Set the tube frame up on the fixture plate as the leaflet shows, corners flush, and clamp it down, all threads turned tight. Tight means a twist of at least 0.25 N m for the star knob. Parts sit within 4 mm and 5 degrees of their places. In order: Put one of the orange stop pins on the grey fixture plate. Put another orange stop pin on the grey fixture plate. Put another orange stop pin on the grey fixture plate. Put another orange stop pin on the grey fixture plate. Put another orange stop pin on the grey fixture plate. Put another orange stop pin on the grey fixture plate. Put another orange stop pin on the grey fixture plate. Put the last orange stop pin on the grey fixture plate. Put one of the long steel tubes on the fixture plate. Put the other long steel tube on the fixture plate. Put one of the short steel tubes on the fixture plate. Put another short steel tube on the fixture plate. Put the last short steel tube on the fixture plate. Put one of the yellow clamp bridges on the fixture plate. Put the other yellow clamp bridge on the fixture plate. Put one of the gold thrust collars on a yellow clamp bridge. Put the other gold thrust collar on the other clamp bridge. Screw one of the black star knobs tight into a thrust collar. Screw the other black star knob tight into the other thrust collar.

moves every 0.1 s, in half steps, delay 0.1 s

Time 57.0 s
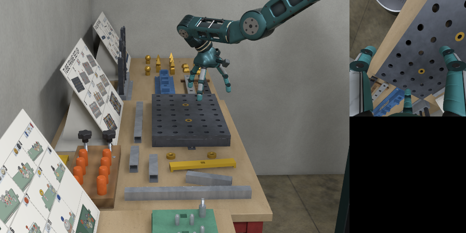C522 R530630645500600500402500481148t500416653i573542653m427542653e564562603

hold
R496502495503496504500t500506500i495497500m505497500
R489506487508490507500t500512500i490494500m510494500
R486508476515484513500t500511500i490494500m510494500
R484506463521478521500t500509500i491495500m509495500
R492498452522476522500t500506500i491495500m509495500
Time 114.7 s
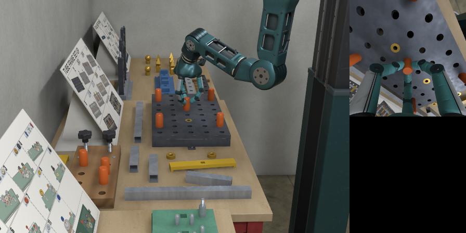C522 R512636635500600502539502408018t500482651i515508651m485509651e571594579

hold
R501504498t500508497i489493495m511494495
Rt500501500i499500500m501500500
Rt500499500i501500500m499500500
Rt500499500i501501500m499501500
R500500500t500498499i502501499m498501499
R500492500t500498500i502501500m498501500
R500468500t500494500i505503501m495503501
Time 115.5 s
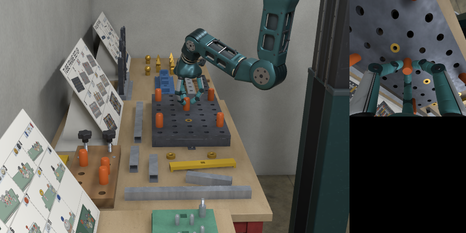C522 R512636635500600501539501408024t500479651i517510651m483510651e571594579

R497446494500498500500t500495501i506503501m495503501
R476438468500486500500t500496501i505503501m495503501
R457448442500474500500
R450468430501468498500
R452486434499470497500t500499500
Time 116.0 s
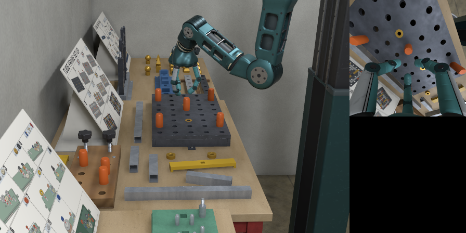C522 R506624627499600502550502413036t500474652i523513652m477513652e568594580

R455496441498472499500
R457500442497472501500
R447500427497466501500
R435500408498460499500
R425500396500456500500
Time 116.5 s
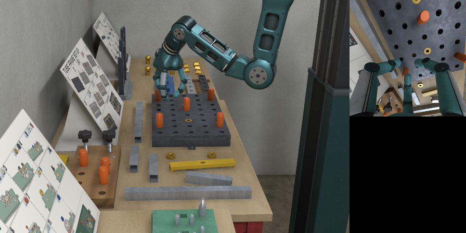C522 R495623612500600501569501428037t500473652i523513652m477513652e565593580

R422500394499456502500
R421500391497458501500
R422500394497460501500
R422500394497462501500
R424500395497464501500
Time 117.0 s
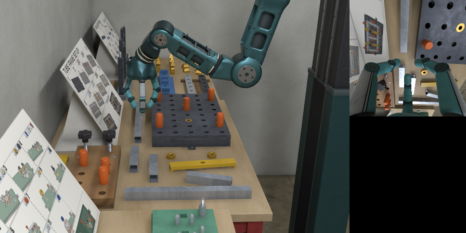C522 R474623582500600501593500462037t500473652i523513652m477513652e552591577

R422500394498468499500
R422500394499470502500
R424498395499472502500
R428498400497474501500
R438498415497480501500
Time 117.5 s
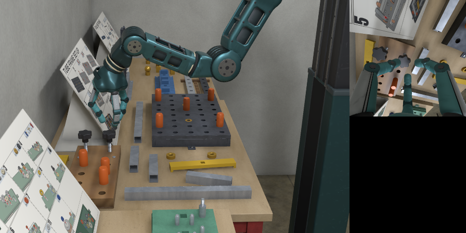C522 R456623557500600501599500487037t500473652i523513652m477513652e535584568

R450500433499486502500
R457504442499488502500
R459510443499488502500
R464524450499490502500
R472534464499494502500
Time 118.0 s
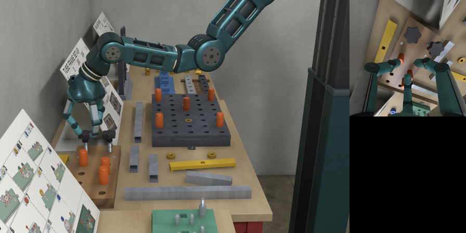C522 R441625536500600501600500503037t500473652i523513652m477513652e522574559

R486526481
hold
R499500502
hold
hold
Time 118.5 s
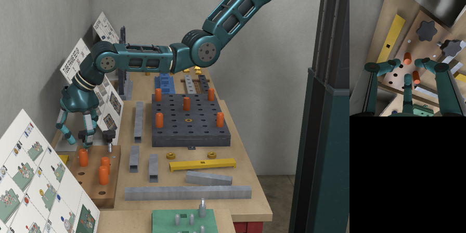C522 R438629533500600500600500505037t500473652i523513652m477513652e518570556

R498520499
R498540499
R500548500
R499542502
R500526500
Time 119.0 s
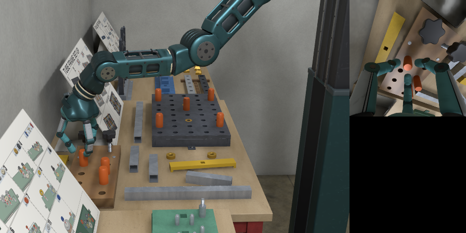C522 R438635533500600500600500505037t500473652i523513652m477513652e517570556

hold
R500500500
hold
Rt500502500i499499500m501499500
R500500500t500508500i494496500m506496500
Rt500511500i491495500m509495500
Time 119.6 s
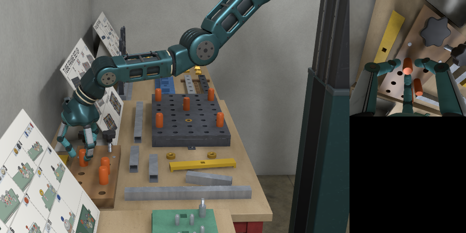C522 R438639533500600500600500505036t500474652i522513652m477513652e517569556

Rt500508500i494496500m507496500
Rt500505498i494496497m506496497
R500496500t500510494i487492492m513492492
R500490500t500517491i479488487m521488487
R500466500t500517491i479488487m521488487
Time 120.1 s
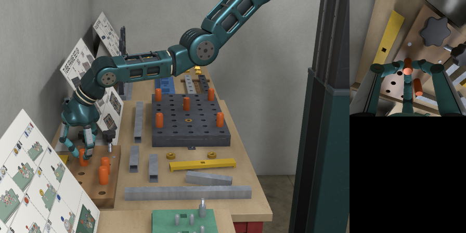C522 R438638533500600500600500505019t500482651i515509651m484509651e517569556

R501442503
R507414516500502500500
R519400536500506500500
R534408563500514500500
R545428587499518497500
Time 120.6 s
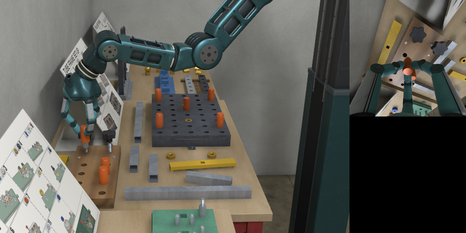C522 R440620537499600500600501502018t500483651i515508651m485509651e520573558

R552452603499522497500
R554468608501526498500
R552484600501526498500
R544492584501524498500
R535498568501520498500
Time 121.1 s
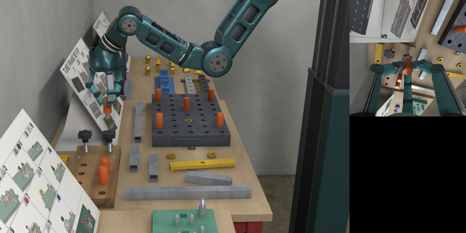C522 R452610560499600500599501483018t500483651i515508651m485509651e529581569

R530500561501518498500
R537500573501522498500
R548500591501530498500
R553498606500534500500
R556498612500538500500
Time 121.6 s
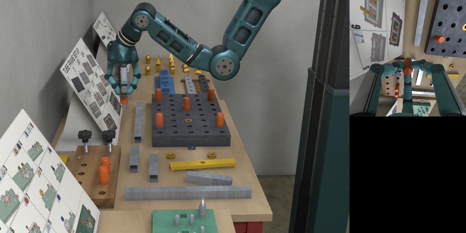C522 R464610582500600500592500460018t500483651i515508651m485509651e536585576

R558498613501540498500
R559500611501542498500
R559500611503542499500
R557500610503542499500
R556498612501544498500
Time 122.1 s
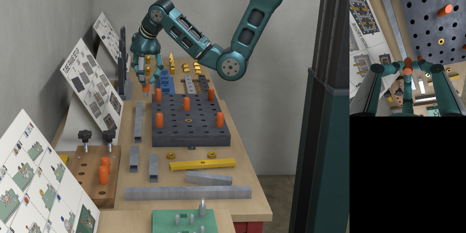C522 R479610612500600500571500430018t500483651i515508651m485509651e544589584

R558498613500544500500
R558498613500542500500
R558500613503542499500i481488488m520487487
R557504610503540499500i481488488m520487487
R556508609503540499500i481488488m520487487
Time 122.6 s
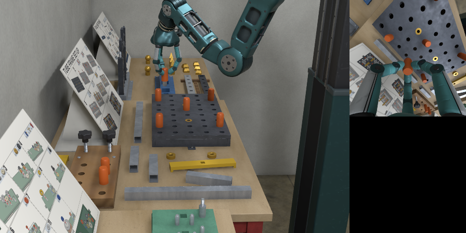C522 R494610641500600500540500408018t500483651i515508651m485509651e547588593

R556518609501538498500i481488488m520487487
R555530606501534498500i481488488m520487487
R549550596500530500500i481488488m520487487
R540566580502524501500i481488488m520487487
R525568549503514499500i481488488m520487487
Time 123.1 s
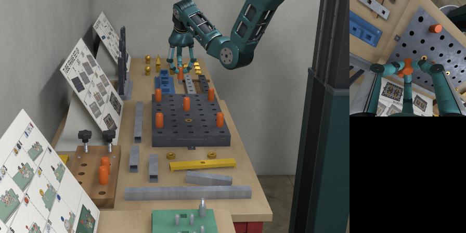C522 R508619668500600499509499400018t500483651i515508651m485509651e549586604

R511560522503506499500i481488488m520487487
R502538505i481488488m520487487
Ri481488488m520487487
Ri481488488m520487487
R499498497i481488488m520486487
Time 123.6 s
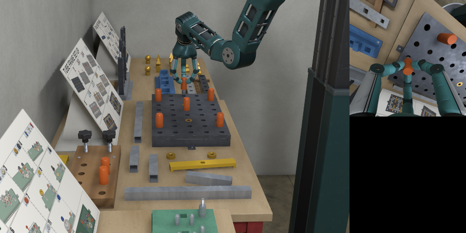C522 R510629673500600500505500400018t500483651i515508651m485509651e551586605

R499500497i481488488m520486487
R501512498502500501500i481488488m519486487
R502524497503500502500i481488488m519486487
R502534497i481488488m519486487
R501532498i481488488m519486487
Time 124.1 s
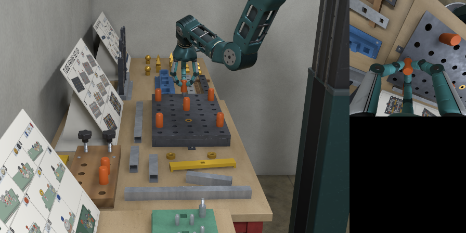C522 R510633673499600501505501400018t500483651i515508651m485509651e552587604

R500520500i481488488m519486487
Ri481488488m519486487
Ri481488488m519486487
Ri481488488m519486487
Rt500513494i486491492m515489491
R500500500t500504498i495497497m505496497
R500502500t500499500i501500500m499500500
Rt500499500
R501500498t500498500i501501500m499501500
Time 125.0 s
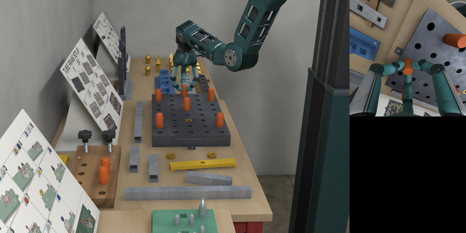C522 R510637673499600502505502400021t500481652i516509651m483510651e553587603

R501498498t500498500i502501500m498501500
R500492500t500494500i505503500m495503500
R500472500t500494501i506503501m494503501
R498450495i505503501
R492450470500494500500t500497500
R486462444500488500500i502501501
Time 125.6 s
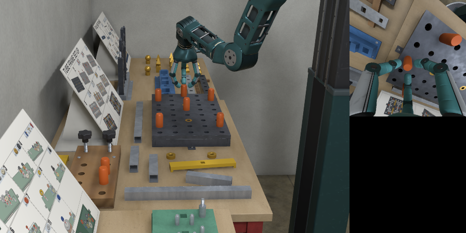C522 R510631672499600502505502400034t500474652i521512652m478513652e552587603

R484480434500484500500t500499500
R484492438498486499500
R484500431498484499500
R478500417500478500500
R474502396500470500500
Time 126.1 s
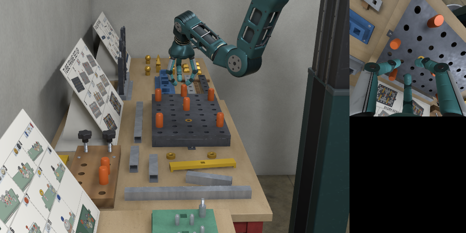C522 R506626657499600502517502402037t500473652i523513653m477513652e555590595

R467500383498466499500
R464500376498462499500
R463500378498460499500
R463502378498456499500
R460502379498456499500
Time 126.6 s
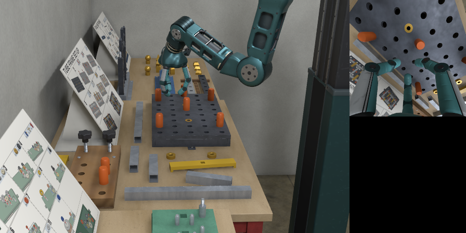C522 R498626627500600502547502411037t500473652i523513653m477513652e562593583

R457500380498454499500
R457500377497454501500
R456500379497454501500
R453500380497454501500
R450500380498456499500
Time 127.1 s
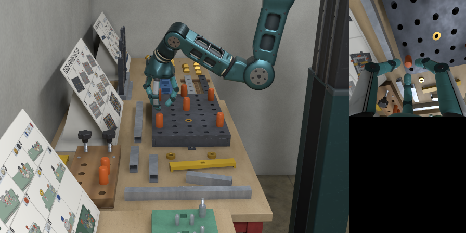C522 R488626595500600502578501437037t500473652i523513653m477513652e563593578

R450500380498458499500
R450500380497460501500
R450500380497462501500
R449500382497464501500
R448500384498468499500
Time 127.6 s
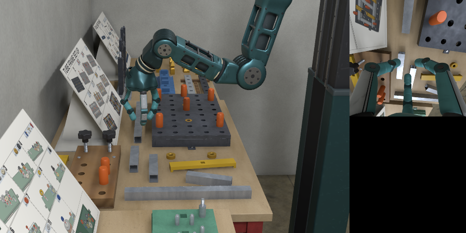C522 R475626564500600501595500470037t500473652i523513653m477513652e553591572

R446500383497470501500
R446498385497472501500
R445498386497476501500
R448500393499478502500
R458510415499484502500
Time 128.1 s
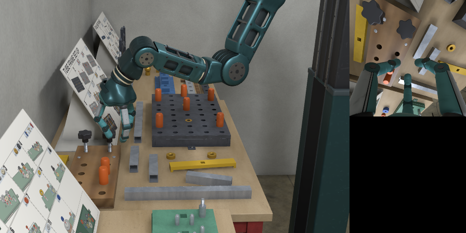C522 R462626534500600500600500496037t500473652i523513653m477513652e537584560

R473518441499490502500
R486514472497496501500
hold
hold
R501500503500500500500
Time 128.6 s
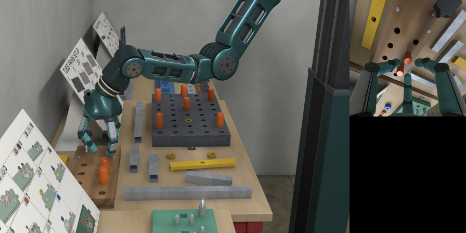C522 R455629520500600500600500505037t500473652i523513653m477513652e530578553

hold
hold
R499520502
R498540503
R498550503
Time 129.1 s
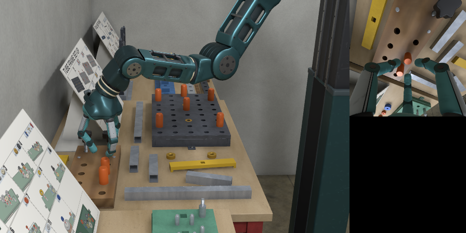C522 R455630521500600500600500505037t500473652i523513653m477513652e530579553

R497544501
R500526500
hold
R500500500
hold
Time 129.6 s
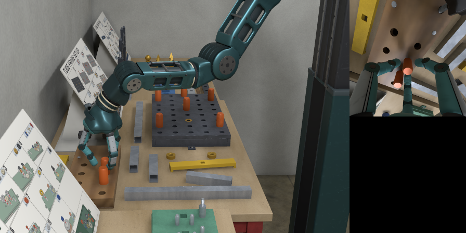C522 R455639521500600500600500505037t500473652i523513653m477513652e530579554

Rt500503500i497498500m502499500
Rt500508500i492496500m507496500
R500502500t500512500i490494500m510494500
R500500500t500503499i495497498m504498499
Rt500509496i488493494m512493494
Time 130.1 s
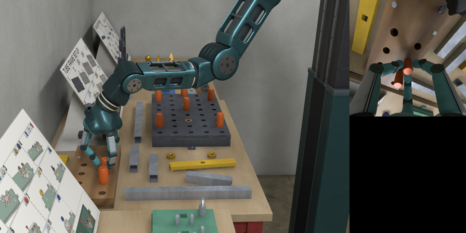C522 R455639521500600500600500505022t500481653i516510653m483510653e530579554

R500496500t500515492i480489488m519489488
R500490500t500519491i477487486m523487486
R500468500
R504448505
R519446524500502500500
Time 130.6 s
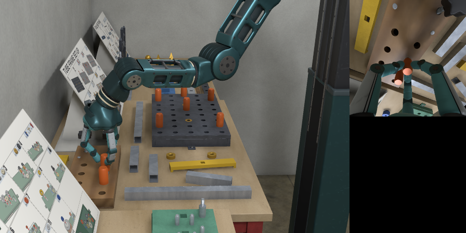C522 R455635521500600500600500505018t500483651i514508651m485509651e531579554

R536458546500506500500i479488487
R541476553500508500500
R540490552500506500500
R545498559501508498500
R553500573501512498500
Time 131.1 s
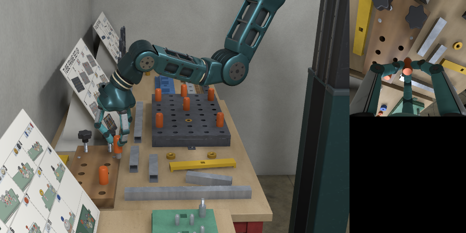C522 R464627533499600500600501500018t500483651i514508651m485509651e538585560

R563500588500516500500
R571500602500520500500
R574500610501524498500
R570498613501526498500
R567500613501530498500
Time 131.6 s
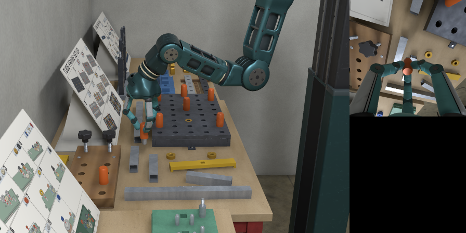C522 R481627557500600499599500483018t500483651i514508651m485509651e556592571

R564500614503534499500
R562500615503538499500
R559500616501540498500
R558500617500544500500
R554500620502546501500m521486486
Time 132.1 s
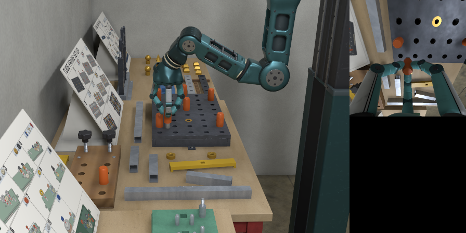C522 R497627587500600499588500452018t500483651i514508651m485509651e573594577

R552500621503548499500m521486486
R549500617501548498500i480488487m521486486
R541500599501542498500i480488487m521486486
R529500578503532499500t500517491i480488487m521486486
R520506559503522499500i480488487m521486486
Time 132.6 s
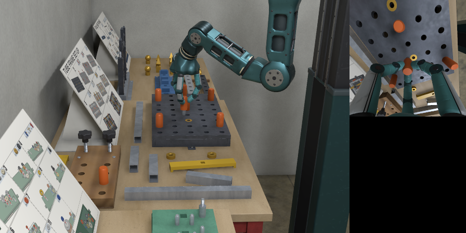C522 R510628615500600499562499422018t500483651i514508651m485509651e577594575

R514512545503516499500i480488487m521486486
R507508525i480488487m521486486
R502502508500504500500i480488487m521486486
Ri480488487m521486486
Ri480488487m521486486
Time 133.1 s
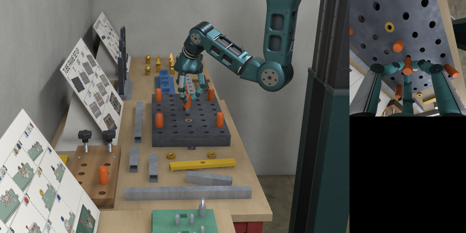C522 R512629623500600499554500416018t500483651i514508651m485509651e575594576

R500502500503500499500i480488487m521486486
R503512499i480488487m521486486
R505524498503500502500i480488487m521486486
R504532497i480487488m521485487
R501534498m521485487
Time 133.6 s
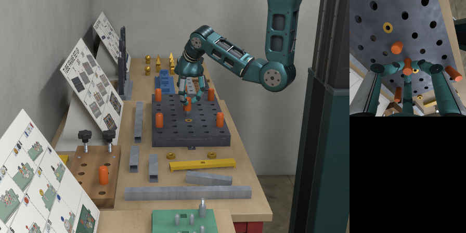C522 R513632623500600501554501416018t500483651i514508651m485509651e577594575

R500522500m521485486
Ri480487487m521485486
Ri480487487m521485486
Ri480487487m521485486
R500502500t500513493i485490491m516488490
Rt500505498i495497497m506496497
R500504500t500499500i501500500m499500500
R500502500t500499500
Rt500498500i501501500m499501500
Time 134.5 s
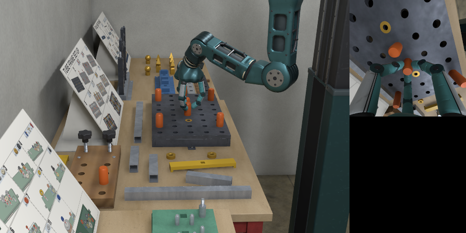C522 R513637623499600502554502416020t500482652i515509652m484509652e578594574

R500498500t500498500i502501500m498501500
R500492500t500494500i506504500m495503500
R501470498t500493500i507504500m494503500
R497450494500496500500
R484450471500486500500
R471464445500478500500t500499501
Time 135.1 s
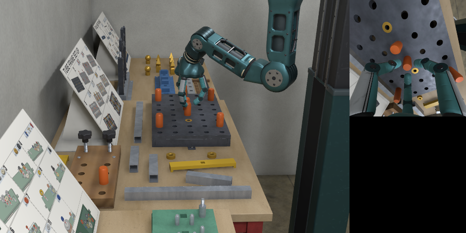C522 R513631622499600502555502416035t500473652i522513652m478513652e577594575

R470482439500476500500i501500501
R471494442498478499500
R466500430498472499500
R457500414498466499500
R448500397498460499500
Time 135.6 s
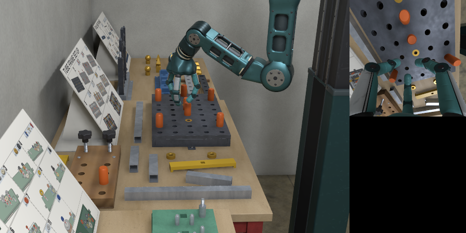C522 R505626607499600502571502430038t500472653i524514653m477514652e577594576

R442500387498458499500
R440500382500458500500
R439500381499460502500
R439500381497464501500
R439500381496466500500
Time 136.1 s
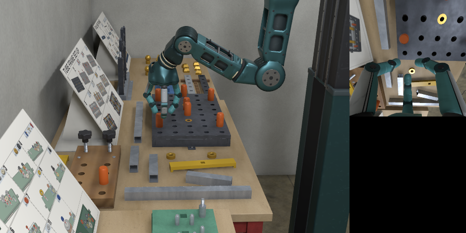C522 R491626578499600502592501460038t500472653i524514653m477514652e568594576

R439500381498470499500
R440500382498472499500
R439500381497476501500
R440500382497478501500
R440498382497480501500
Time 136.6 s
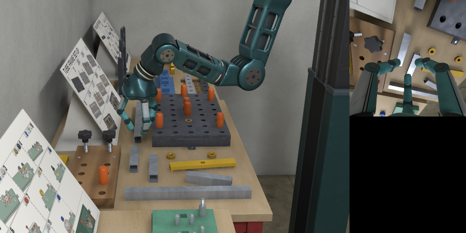C522 R475626547500600501599500486038t500472653i524514653m477514652e550590568

R440498382497482501500
R439500383497484501500
R443502390499486502500
R455510413499490502500
R470516439499492502500
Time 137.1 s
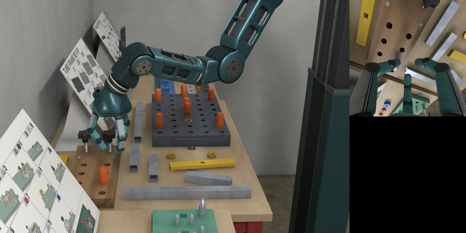C522 R460627517500600501600500502038t500472653i524514653m477514652e533579551

R484514471
hold
hold
hold
hold
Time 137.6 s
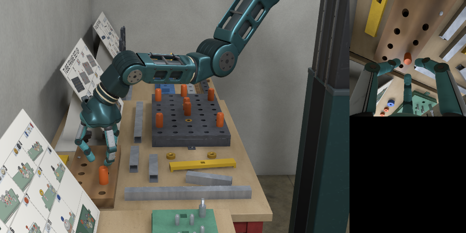C522 R456629508500600500600500505038t500472653i524514653m477514652e528574546

hold
R497520501
R497540501
R499548502
R499540502
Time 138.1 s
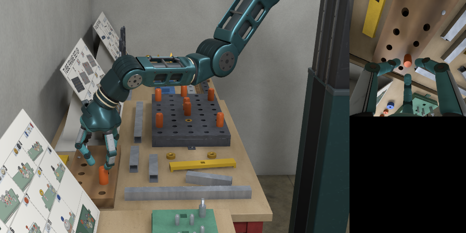C522 R456633509500600500600500505038t500472653i524514653m477514652e528574546

R500526500
hold
hold
hold
Rt500504500i497498500m501499501
R499502502t500509500i492495500m506496501
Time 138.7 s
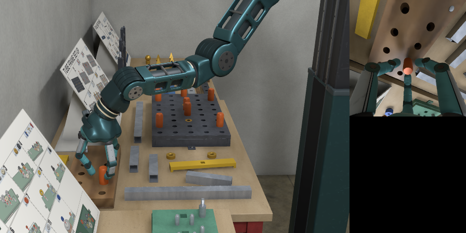C522 R455639509500600500600500505038t500472653i524514653m477514652e528574546

Rt500512500i490494500m510494501
R500498500t500503499i496498499m504498499
R500494500t500509496i488493494m512493494
R500490500t500516492i481489488m519489488
R500470500t500520490i477486485m523487486
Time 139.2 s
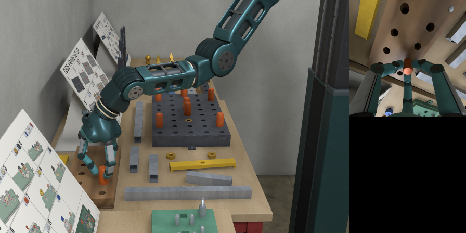C522 R455639509500600500600500505021t500482652i516509652m483510652e528574546

R503450504500502500500
R518446521500508500500
R534458542500516500500m522487486
R540476552501520498500
R538490551501520498500
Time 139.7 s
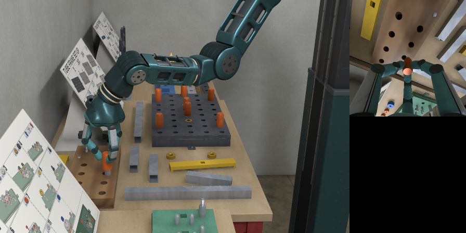C522 R459629513499600500600501500018t500483652i514508651m484509652e532578549

R540498555501522498500
R548500561500526500500
R560500577500532500500
R572500593500538500500
R577498600501544498500
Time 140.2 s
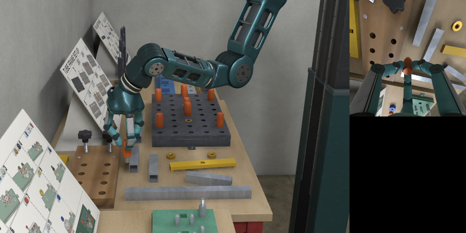C522 R471628528499600500597501477018t500483652i514508651m484509652e543586558

R578498601501546498500
R577500600501548498500
R577500600501550498500
R575500599501554498500
R575500599501558498500
